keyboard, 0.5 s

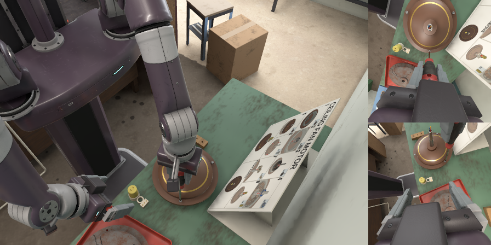R -174 660 272, 39 82 42, 73 0 -68, 94. L -11 661 325, 0 100 0, 95 0 -32, 33. Base. Camera 865, 0 80 60, 100 0 0

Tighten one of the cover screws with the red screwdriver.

L> d2 f3 s1 e17 x10
